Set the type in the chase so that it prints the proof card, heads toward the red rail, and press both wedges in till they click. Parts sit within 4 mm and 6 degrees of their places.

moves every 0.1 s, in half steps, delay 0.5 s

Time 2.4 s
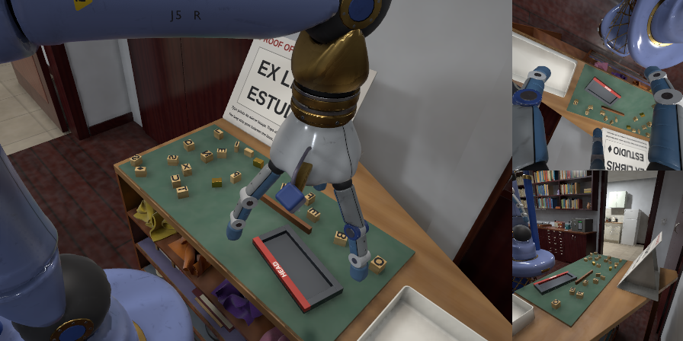C538 R516580328501600501437500578142t500418647i571541647m429541647e435522311

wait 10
B500503500
B500510500
B501520500
B501530501
B501538501
B501544501
B502548501
B502550501
B502550501
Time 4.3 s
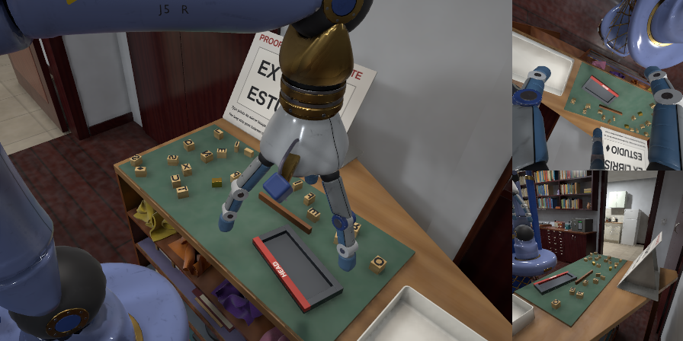C538 R512580332501600501437500578142t500418647i571541647m429541647e433522314

B501548501
B501543501
B501537501
B501527501
B501518501
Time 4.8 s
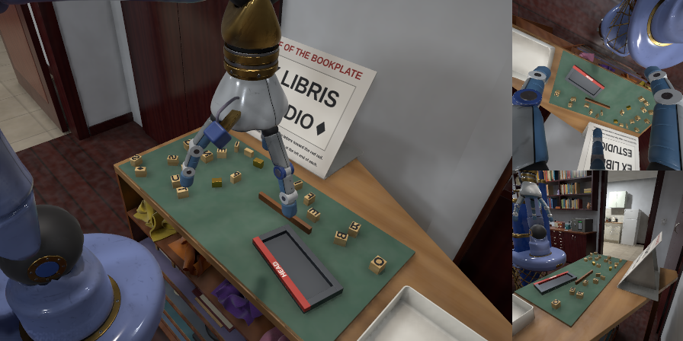C538 R497580352501600501437500578142t500418647i571541647m429541647e419522333

hold
hold
hold
hold
hold
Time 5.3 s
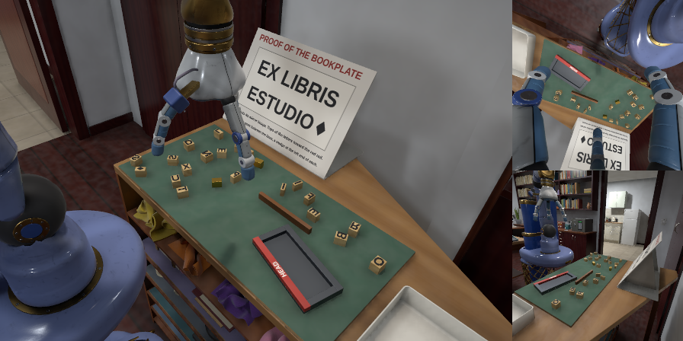C538 R486580368501600500437500577142t500418647i571541647m429541647e406522350

hold
R510526513500514500500t500503500i498499500m502499500
R524556529500530500500t500508500i493496500m507496500
R540590550500548500500t500512500i490494500m510494500
R551618567500564500500t500511500i491495500m509495500
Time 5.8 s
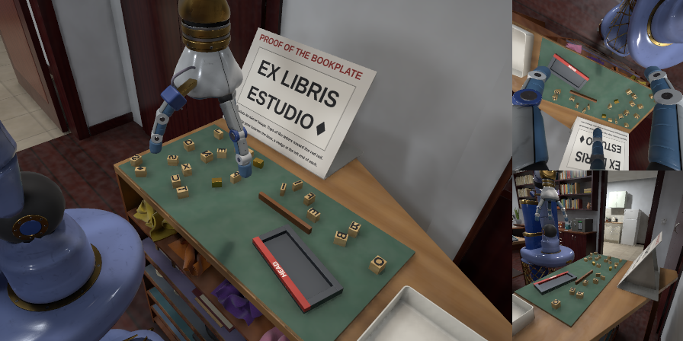C538 R485580369501600501437500577142t500418647i571541647m429541647e405522351

R560636572500574500500t500508500i491495500m509495500
R564640570501576497500t500506500i491495500m509495500
R559636566501574497500t500504500i491495500m509495500
R558634568501574497500t500505500i491495500m509495500
R562634571501574497500t500507500i491495500m509495500
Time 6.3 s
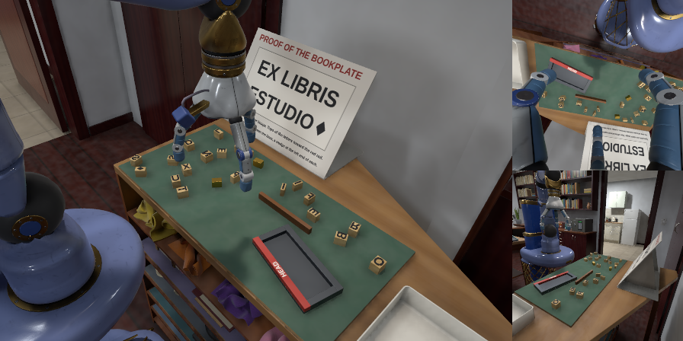C538 R491594376500600500459500591127t500428647i562536647m438536647e411522355

R562628571500574496500t500508500i491494500m509494500
R557586565500566496500t500508500i491494500m509494500
R546540556503558497500t500508500i490494496m510494496
R534516542503542497500t500508500i490494492m510494492
R523514527501528497500t500508499i490494488m510494488
